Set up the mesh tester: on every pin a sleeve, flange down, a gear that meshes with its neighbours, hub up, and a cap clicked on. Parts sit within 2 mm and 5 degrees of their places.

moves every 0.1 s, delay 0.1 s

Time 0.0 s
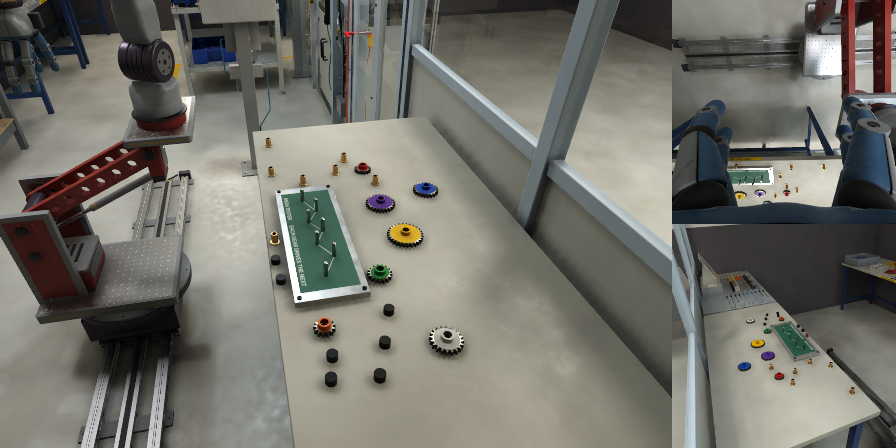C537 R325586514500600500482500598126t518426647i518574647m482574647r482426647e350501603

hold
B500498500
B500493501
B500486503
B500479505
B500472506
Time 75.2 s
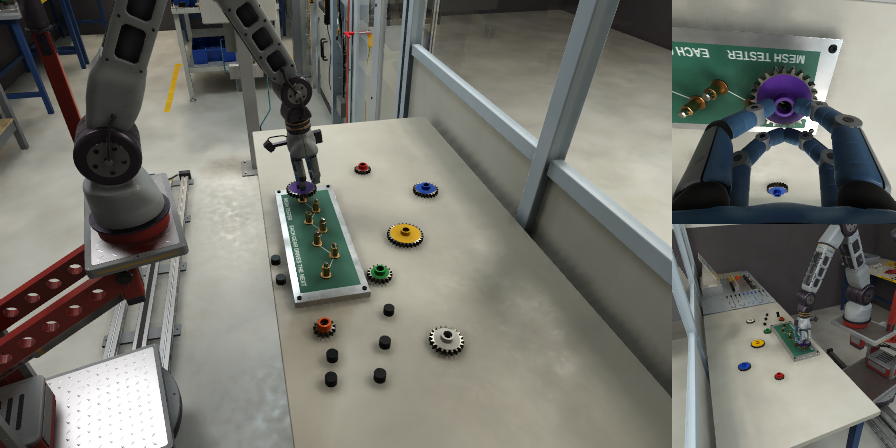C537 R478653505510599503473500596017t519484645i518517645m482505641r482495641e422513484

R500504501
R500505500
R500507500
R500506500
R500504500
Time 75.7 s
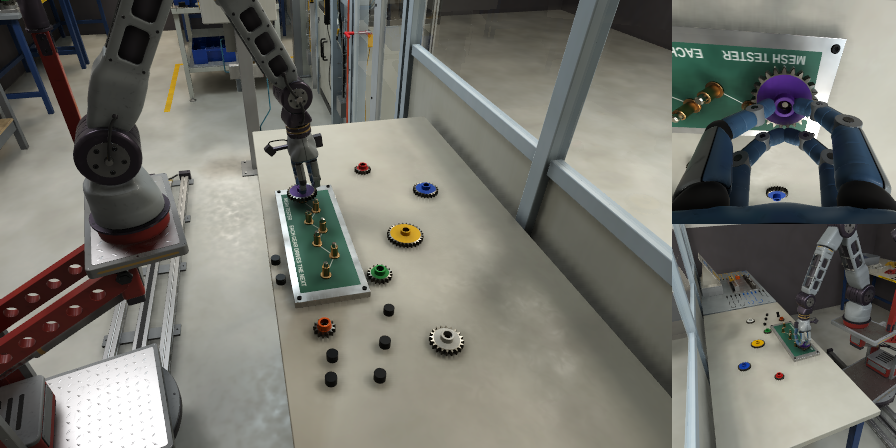C537 R478656505510599503473500596017t519484645i518517645m482505641r482495641e425514485

R500504500
R500505499
R500505499
R500505500
R500504500
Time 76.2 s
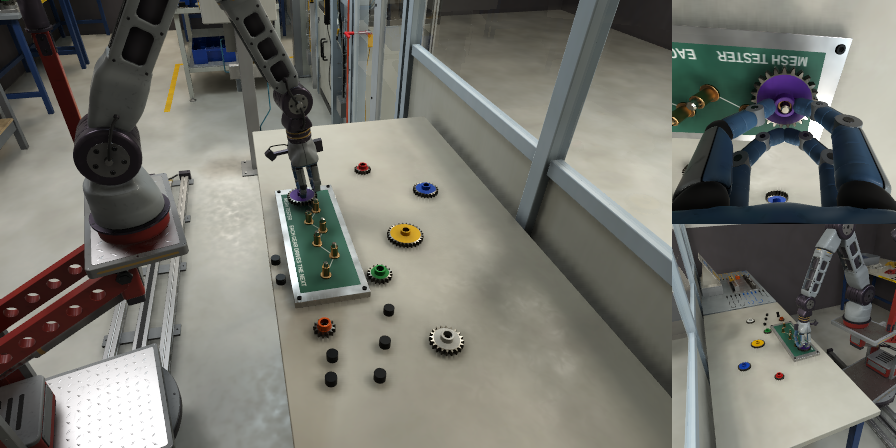C537 R478659505510599503473500596017t519484645i518518646m482505641r482495641e427515486

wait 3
R500501500t500518492i500472487m500481489r500519489
R500500500t500499500i500499500m500499500r500501500
Ri500500501m500500501r500500501
R500499500i500501500m500500499r500500499
Rt500500499m500500499r500500499
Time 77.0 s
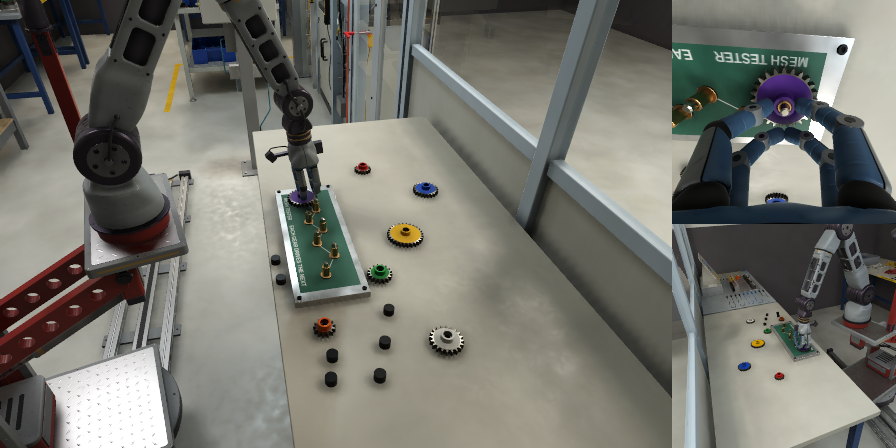C537 R478660505510599503473500596021t519482646i518519646m482506643r482493643e428516486

R500499499i500500499m500500499r500500499
R500495499t500496499i500504499m500504500r500496500
R501490500t500493501i500506500m500512503r500488503
R504485504t500494501i500506500m500514503r500487503
R509483510t500498501i500502500m500512503r500488503
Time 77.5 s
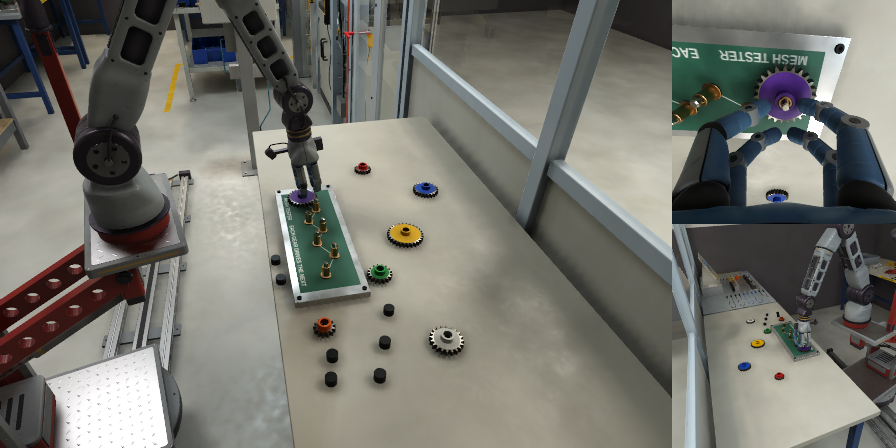C537 R479657505510599503473500596031t519477646i518524646m482513643r482486644e426515486

R520489521500501500500i500499500m500507502r500493502
R530498532500502500500i500498501m500504502
R535502537r500498501
R536499537500501500500
R537499537500502500500m500501500r500499500
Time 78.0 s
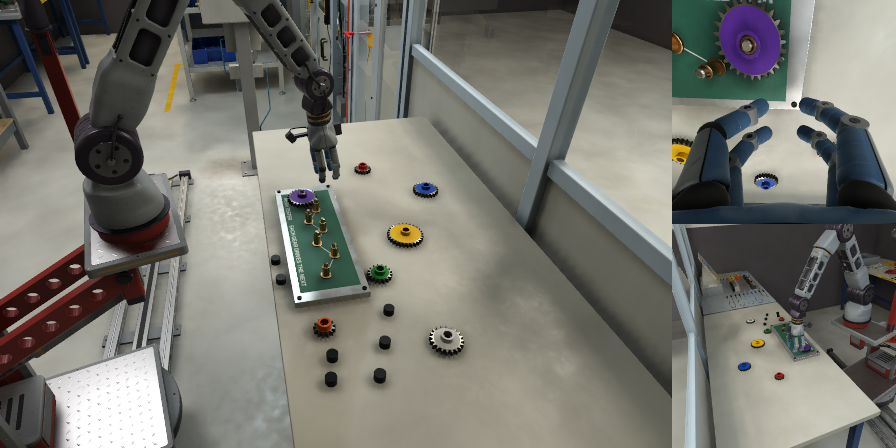C537 R492654519510599502475500597032t519476646i518524647m482524647r482477646e430518491

R537500539r500499500
R537501539501502499500
R537500538
R536500537500501500500
R533502535500502500500
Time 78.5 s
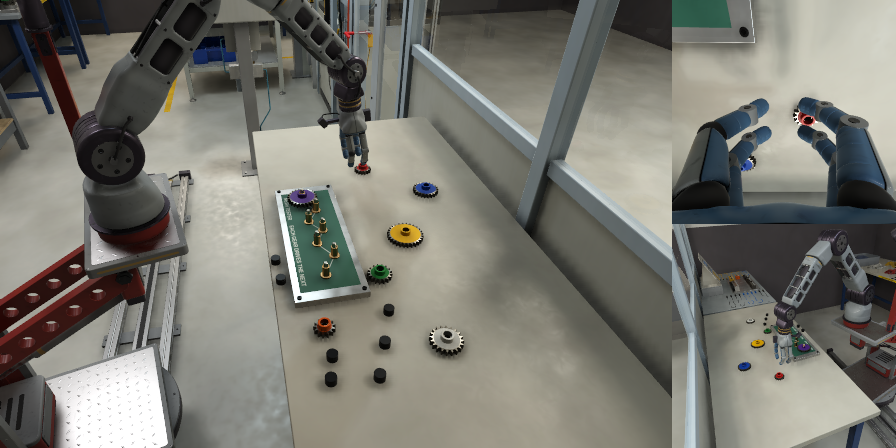C537 R513653539510599502478500598032t519476646i518524647m482524646r482476646e441529502

R525509528
R518515520501501499500
R509515511501501499500
R503510503
R500504500500501500500
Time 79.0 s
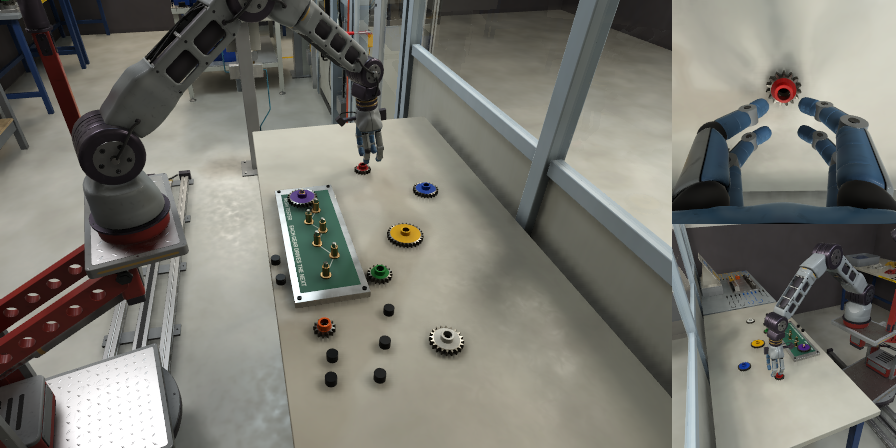C537 R523659550510599502481500598032t519476646i518524647m482524646r482476646e450542510

hold
R499500500
hold
R500501500
R499504500
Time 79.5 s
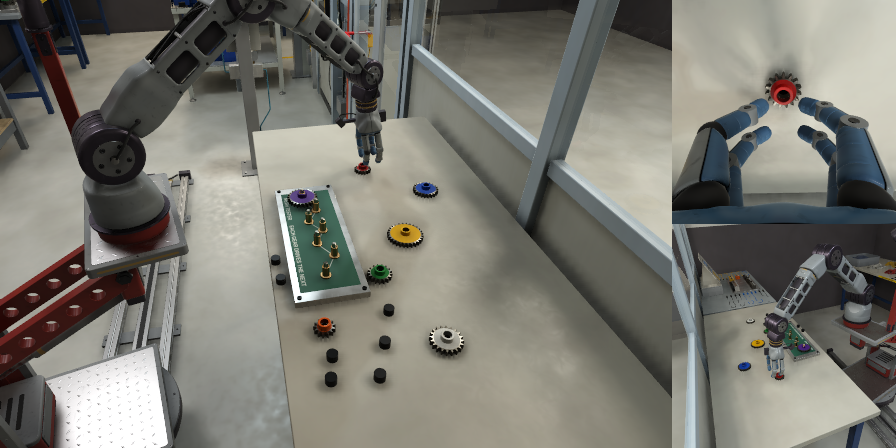C537 R523660550510599502482500598032t519476646i518524647m482524646r482476646e450542510

R498509499
R498511499
R499511500
R500508500
R500506500
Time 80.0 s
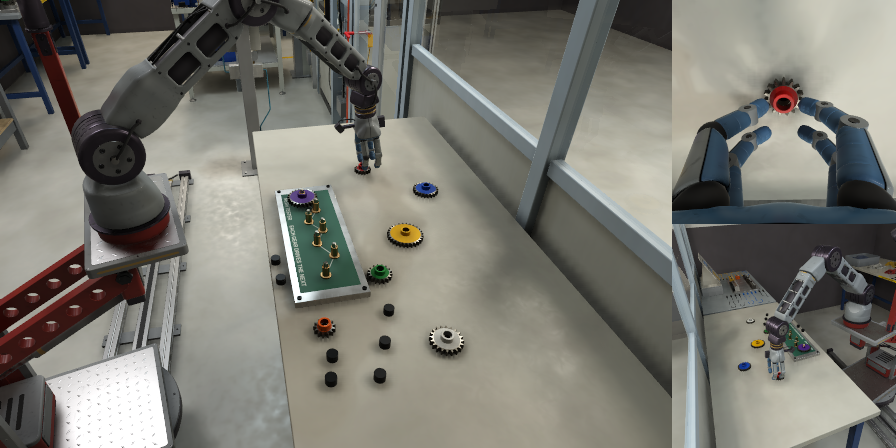C537 R522664550510599502482500598032t519476646i518524647m482524646r482476646e451544511

hold
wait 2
R500501500t500503500i500496500m500497500r500503500
R500502500t500506500i500492500m500493500r500507500
Rt500509500i500489500m500490500r500510500
Rt500510500i500488500m500489500r500511500
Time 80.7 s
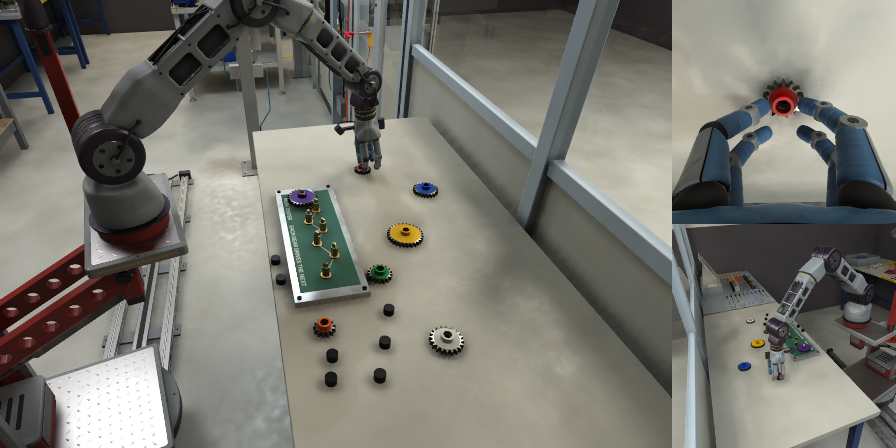C537 R522665550510599502482500598027t519479646i518522647m482522647r482479646e452545511

Rt500512495i500482492m500483493r500516493
Rt500524487i500464479m500469481r500531481
Rt500533479i500453466m500463471r500537471
R500499499i500453466m500469476r500531476
R500492498t500535479i500452466m500467475r500534475
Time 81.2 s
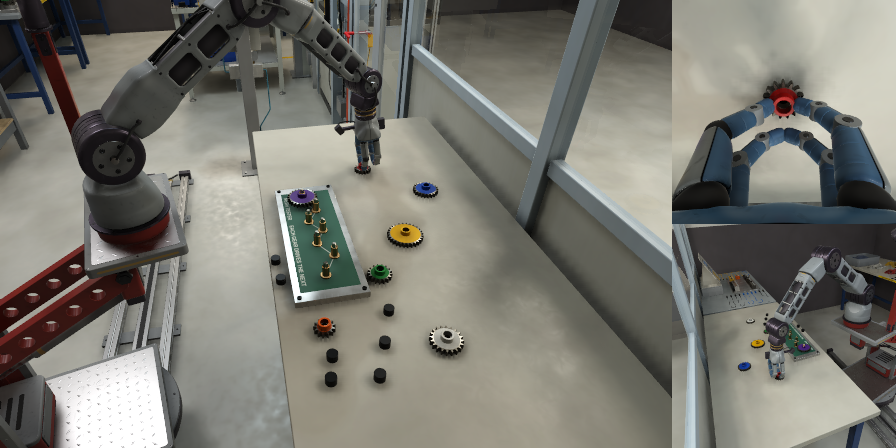C537 R522665550510599502482500598018t519483646i518517646m482505641r482495641e452545511

R497483495m500467476r500533476
R493476489
R487473476
R482474465
R477480458
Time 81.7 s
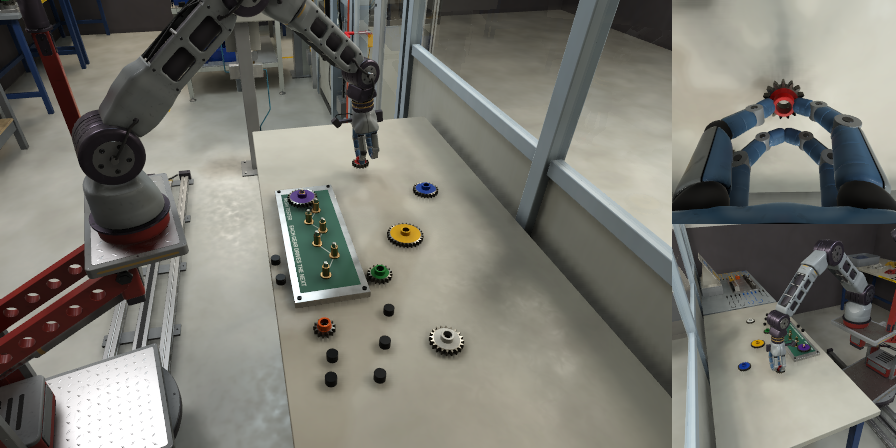C537 R519657545510599502482500598017t519484645i518517646m482505641r482496641e447537506

R475488456
R474494455
R473497455
R474498455
R475499455
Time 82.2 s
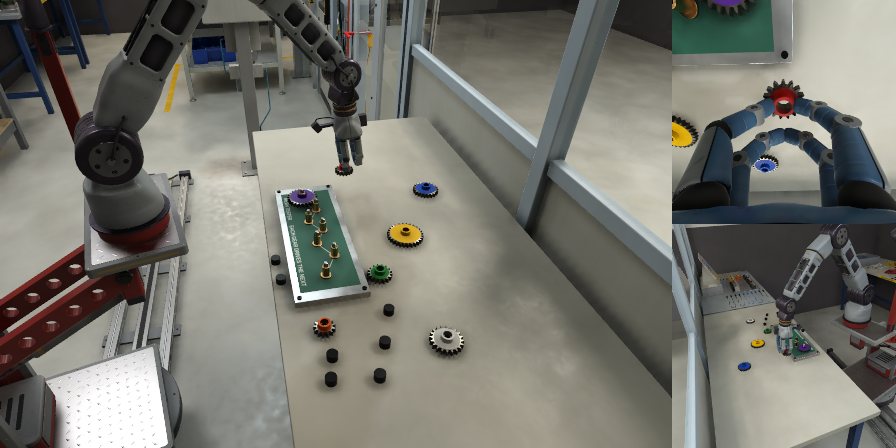C537 R505651521510599502482500598017t519484645i518517646m482505641r482495641e436523493

R475499456
R474498457
R477498463
R481499471
R488501482
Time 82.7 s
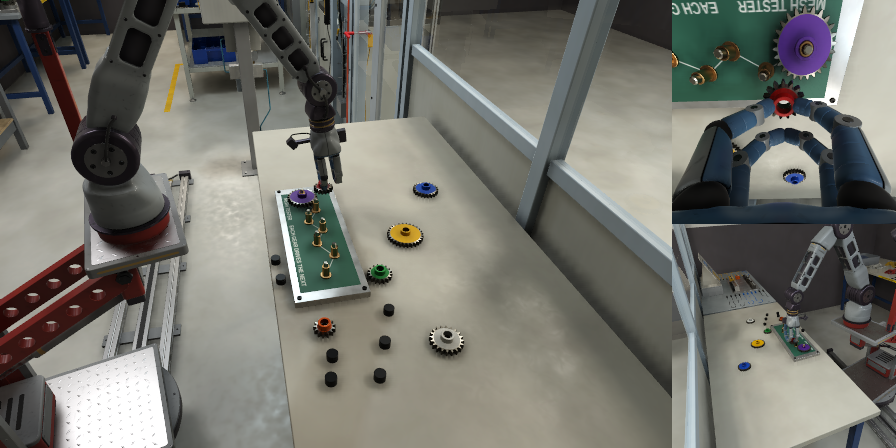C537 R493650500510599502482500598017t519484645i518517646m482505641r482495641e427515481

R493500490
R498500496
hold
hold
hold
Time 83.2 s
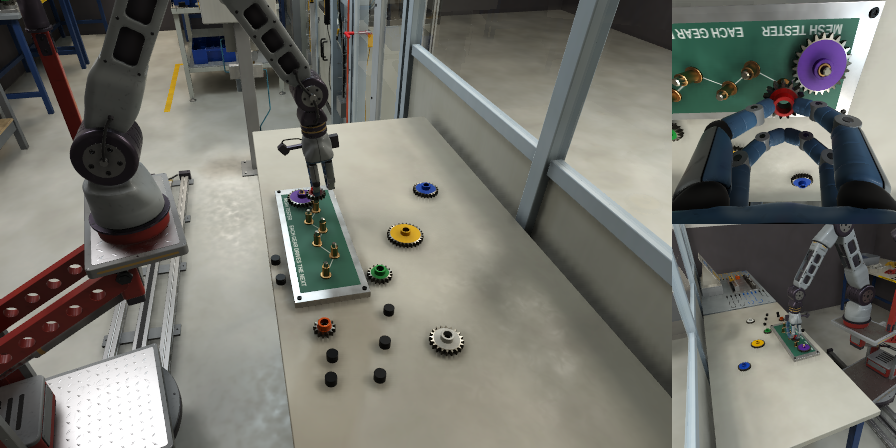C537 R488650493510599502482500598017t519484645i518517646m482505641r482495641e425513479

R500500500
R499502500500502500500
R499503499500503500500
R500504500500502500500
R500505500
R500506501
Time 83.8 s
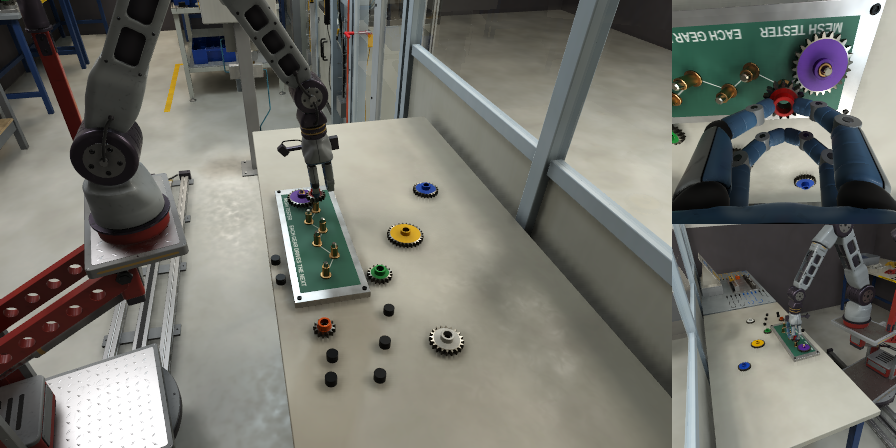C537 R488651493510599502485500599017t519484645i518517646m482505641r482495641e426514479

R499506501
R500505501
R500504500
R500505500
R500505500
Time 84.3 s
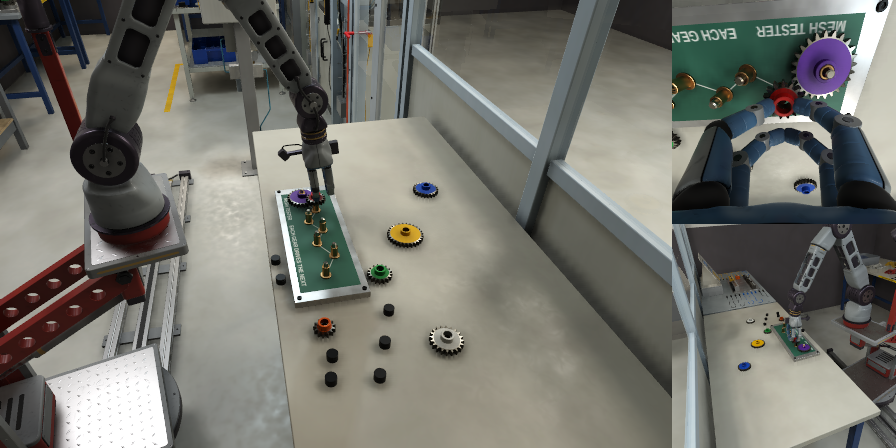C537 R488654494510599502485500599017t519484645i518517646m482505641r482495641e428515479

R500508500
R499511500
R500500500
hold
hold
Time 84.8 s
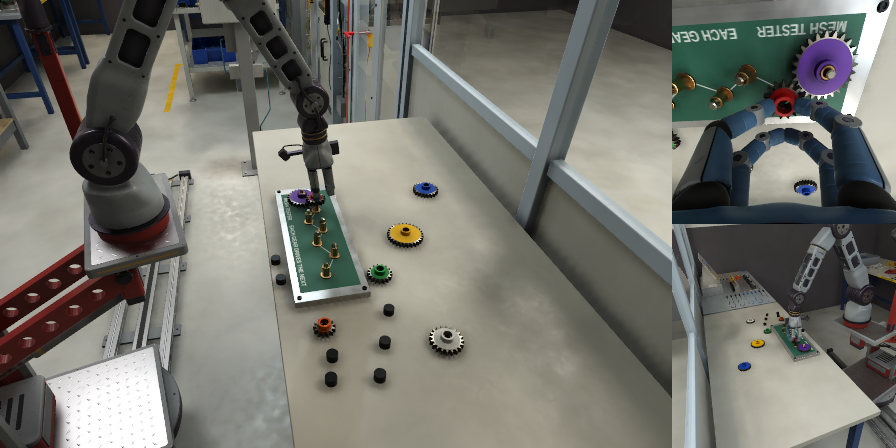C537 R488654494509600501484500599017t519484645i518517646m482505641r482495641e429515480

hold
hold
hold
R499500500
R499499500
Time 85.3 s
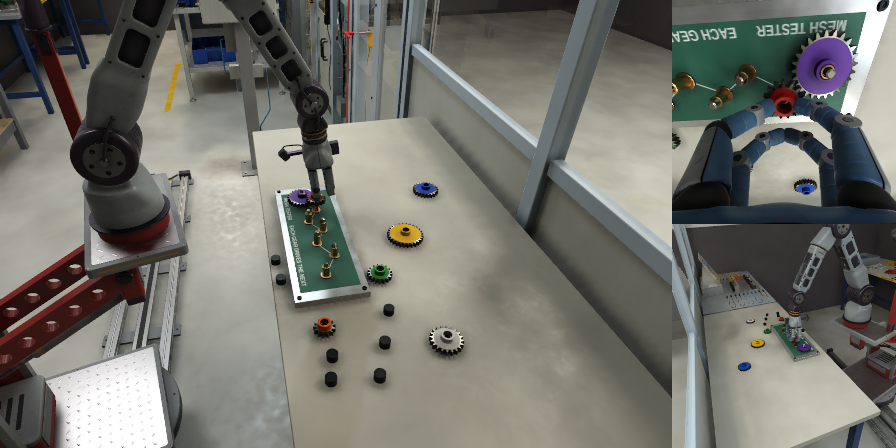C537 R488654494510599502485500599017t519484645i518517646m482505641r482495641e429515480

hold
R500499499
hold
R501501499
R501503499
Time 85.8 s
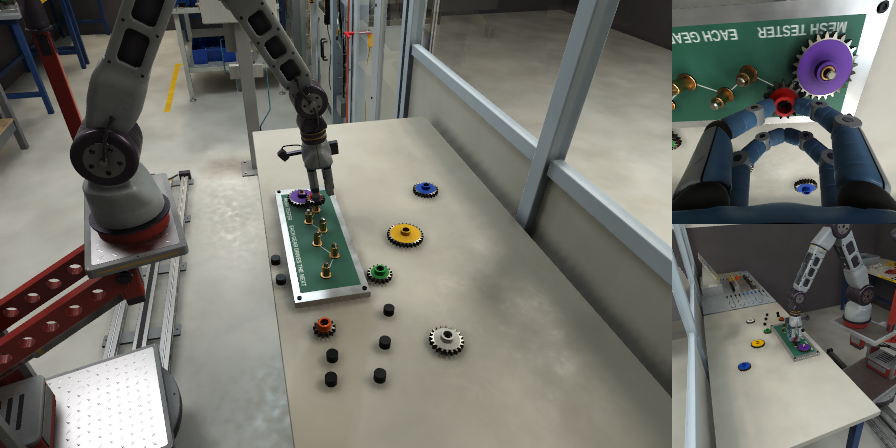C537 R488654493510599502485500599017t519484645i518517646m482505641r482495641e428515479

R500504500
R499504500
R499505500
R499505500
R499505500
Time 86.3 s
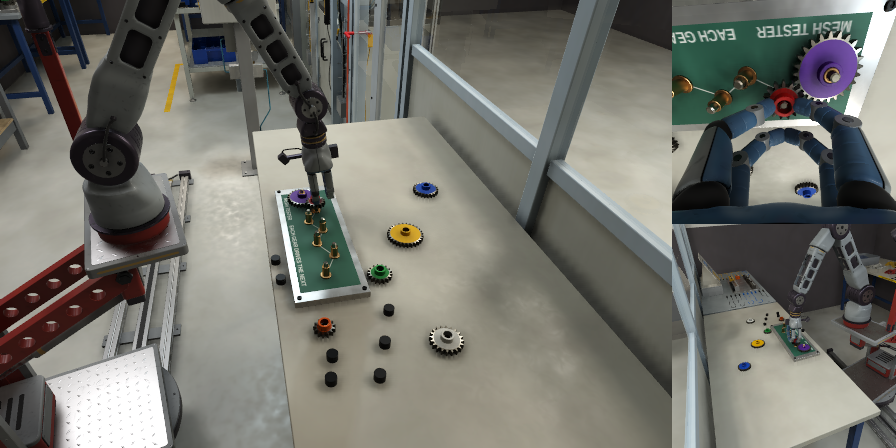C537 R488657493510599502485500599017t519484645i518517646m482505641r482495641e430516480

R499505500
R499506500
R499506500
R499506500
R499506499
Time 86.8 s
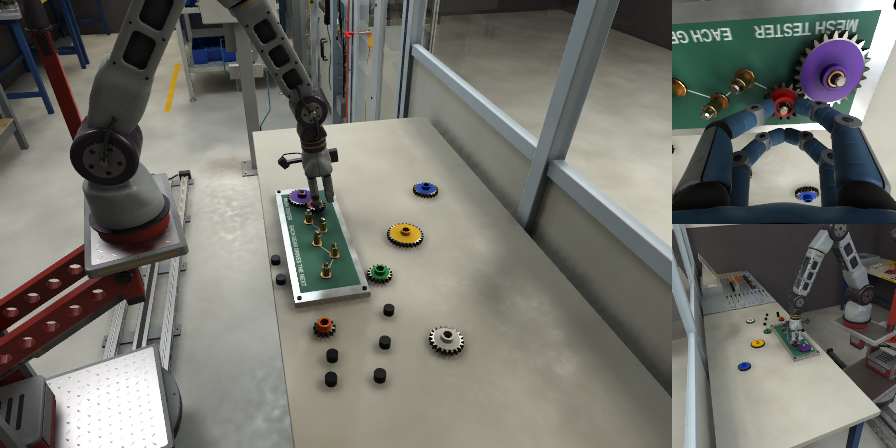C537 R488660493510599502484500599017t519484645i518517646m482505641r482495641e432517480

hold
R499502500
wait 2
Rt500520491i500469485m500480488r500520488
Rt500502499i500496499m500498499r500502499
R499501500t500499500i500500501m500500501r500500501
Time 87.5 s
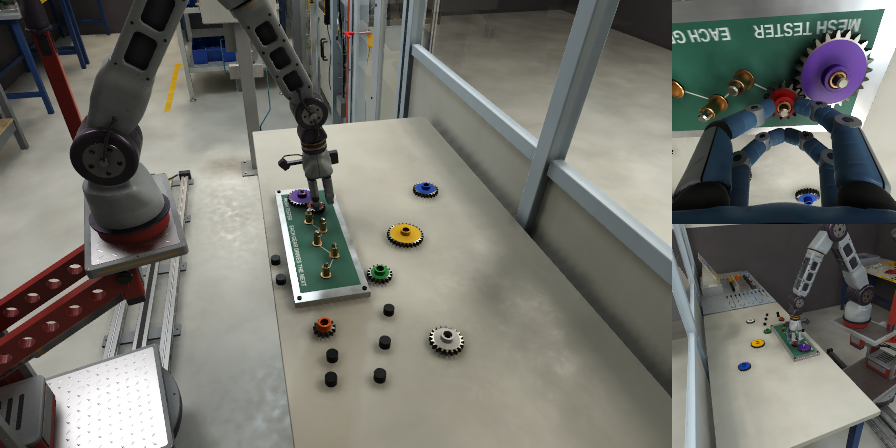C537 R488660493510599502484500599017t519484645i518517646m482505641r482495641e433518480

R500500500i500501500m500500499r500500499
Rt500500499m500500499r500500499
R500499500i500501500m500500499r500500499
R500495500t500497500i500504500m500503500r500497500
R500490500t500494501i500505500m500511503r500489503
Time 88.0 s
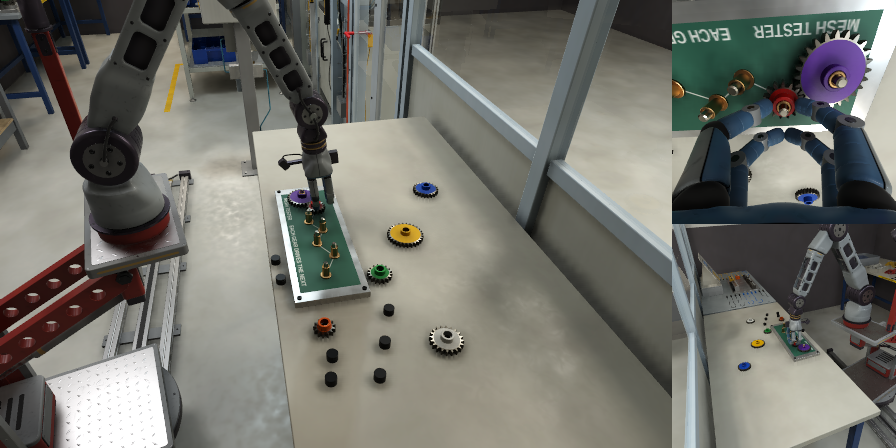C537 R488660493510599502485500599023t519481645i518520646m482507642r482493641e433518480

R501481498t500493501m500513504r500487504
R503475494500500501500t500497501i500502500m500512504r500488504
R512478478500500502500m500508502r500492502
R522488462499501502500t500501500r500495501
R527496455499501502500t500501500m500503501r500497501
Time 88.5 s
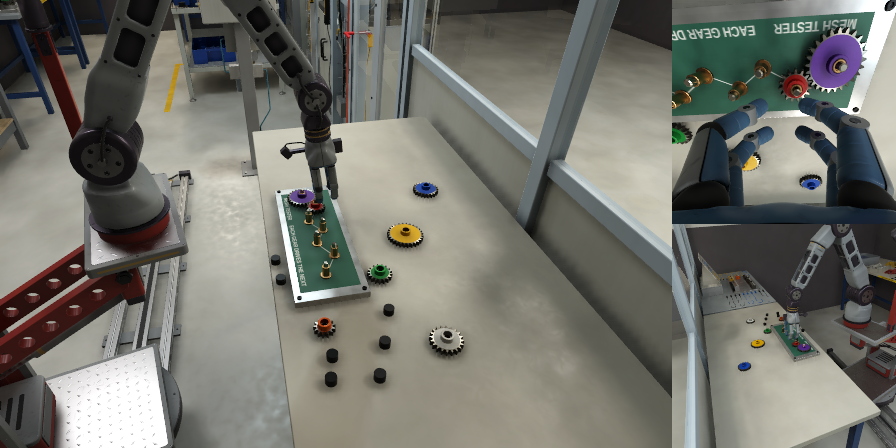C537 R491650487509600502485500599033t519475646i518524646m482522646r482478646e427514477

R527499454500501503500
R527499453
R526498452499501502500
R526500453499501502500
R526502454499500502500
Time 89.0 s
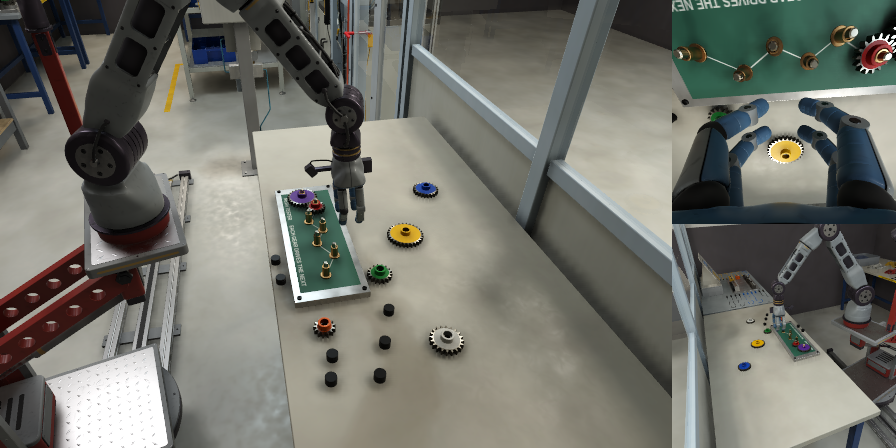C537 R505649461504600501486499599032t519476646i518524646m482524647r482476647e435518465

R525501455499500502500
R524499455499501502500
R524499454499501502500
R523500453499501502500
R523502453499501502500
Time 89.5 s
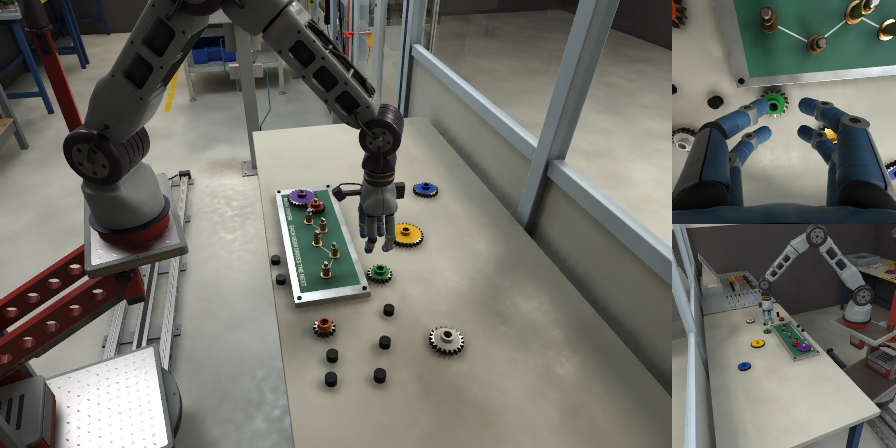C537 R518649436500600501487499599032t519476646i518524646m482524647r482476647e445526453

R523502452499501502500
R525501453499500502500
R527499454499500502500
R528499455499501502500
R527500454499501502500
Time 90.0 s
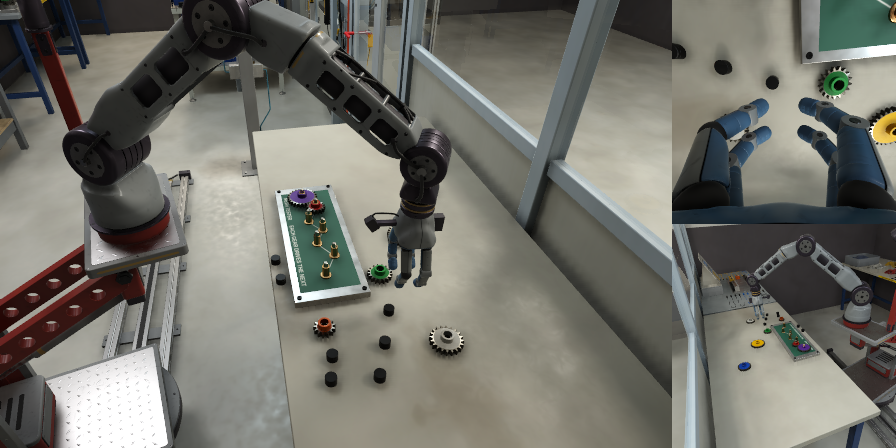C537 R530649411495600500488499599032t519476646i518524646m482524647r482476647e455539440

R526504454499501502500
R523510457
R518518467499500502500
R512522478499500502500
R507519489
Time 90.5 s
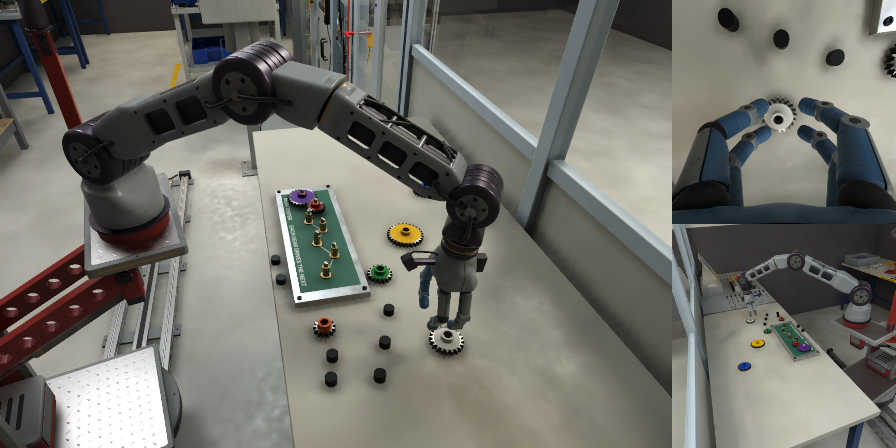C537 R542655390491600499489500599032t519476646i518524646m482524647r482476647e465560428

R502511495500501501500
hold
R500502501
hold
hold
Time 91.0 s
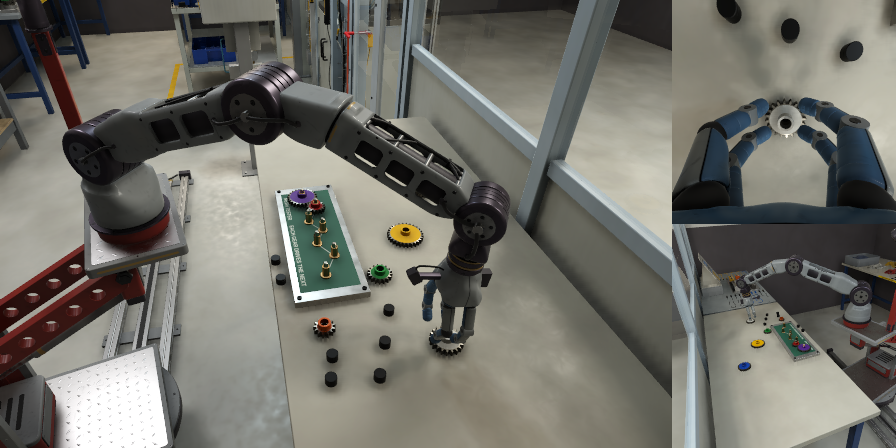C537 R543659388489599499490500600032t519476646i518524646m482524647r482476647e467568426

R500505500
R500510500
R499513501
R499511501
R499509501
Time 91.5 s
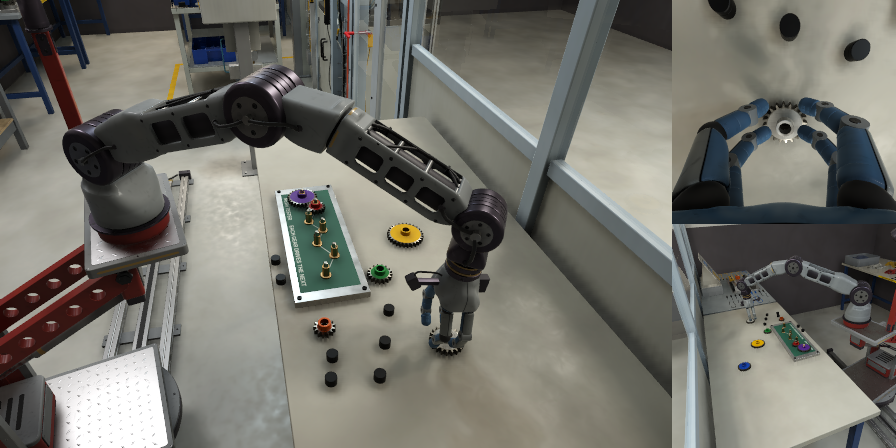C537 R542663388489599499490500600032t519476646i518524646m482524647r482476647e468569426

R499507501
R500504500
hold
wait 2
R500501500t500503500i500497500m500496500r500503500
R500502500t500506500i500494500m500493500r500507500
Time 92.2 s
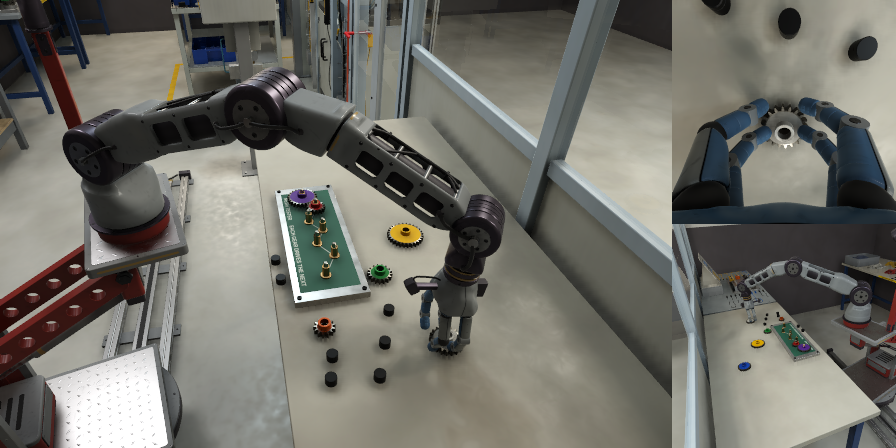C537 R542665388490599499490500600032t519476646i518524646m482524647r482476647e468570426

Rt500509500i500491500m500490500r500510500
Rt500511500i500489500m500489500r500511500
Rt500503499i500495498m500494498r500506498
Rt500511494i500482491m500478489r500522489
Rt500520487i500469480m500462477r500537477
